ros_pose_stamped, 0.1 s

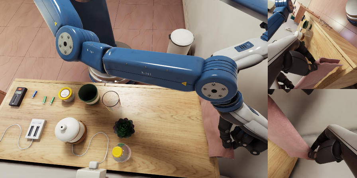R 1076 -148 176, 38 -38 -85, 70 71 -1, 0, tips 22 65 175, 22 87 178, 10 64 89, -14 61 79, -31 59 72. L 918 7 177, 27 -27 -92, 71 70 0, 0, tips 21 -59 177, 23 -81 179, 10 -64 89, -14 -61 79, -31 -60 72. Camera 916 -390 671, -36 25 -90, 65 76 -4
right_pose: {position: {x: 1.0757, y: -0.1479, z: 0.1762}, orientation: {x: 0.365, y: 0.888, z: -0.108, w: 0.256}}
right_gripper: {position: 0.0000}
right_thumb: {thumb_x: 0.0218, thumb_y: 0.0651, thumb_z: 0.1753}
right_index: {index_x: 0.0219, index_y: 0.0870, index_z: 0.1777}
right_middle: {middle_x: 0.0097, middle_y: 0.0639, middle_z: 0.0889}
right_ring: {ring_x: -0.0142, ring_y: 0.0606, ring_z: 0.0793}
right_little: {little_x: -0.0312, little_y: 0.0593, little_z: 0.0722}
left_pose: {position: {x: 0.9178, y: 0.0075, z: 0.1773}, orientation: {x: 0.377, y: 0.905, z: -0.076, w: 0.180}}
left_gripper: {position: 0.0000}
left_thumb: {thumb_x: 0.0212, thumb_y: -0.0586, thumb_z: 0.1771}
left_index: {index_x: 0.0234, index_y: -0.0814, index_z: 0.1790}
left_middle: {middle_x: 0.0096, middle_y: -0.0641, middle_z: 0.0891}
left_ring: {ring_x: -0.0141, ring_y: -0.0610, ring_z: 0.0792}
left_little: {little_x: -0.0310, little_y: -0.0596, little_z: 0.0720}

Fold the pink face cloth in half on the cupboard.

right_pose: {position: {x: 1.0758, y: -0.1475, z: 0.1762}, orientation: {x: 0.365, y: 0.888, z: -0.108, w: 0.256}}
right_gripper: {position: 0.0001}
right_thumb: {thumb_x: 0.0245, thumb_y: 0.0930, thumb_z: 0.1623}
right_index: {index_x: 0.0273, index_y: 0.0560, index_z: 0.1656}
right_middle: {middle_x: 0.0096, middle_y: 0.0640, middle_z: 0.0888}
right_ring: {ring_x: -0.0149, ring_y: 0.0603, ring_z: 0.0796}
right_little: {little_x: -0.0304, little_y: 0.0588, little_z: 0.0726}
left_pose: {position: {x: 0.9178, y: 0.0076, z: 0.1772}, orientation: {x: 0.377, y: 0.905, z: -0.076, w: 0.181}}
left_thumb: {thumb_x: 0.0232, thumb_y: -0.0757, thumb_z: 0.1711}
left_index: {index_x: 0.0258, index_y: -0.0640, index_z: 0.1730}
left_middle: {middle_x: 0.0095, middle_y: -0.0641, middle_z: 0.0893}
left_ring: {ring_x: -0.0142, ring_y: -0.0609, ring_z: 0.0789}
left_little: {little_x: -0.0303, little_y: -0.0596, little_z: 0.0724}
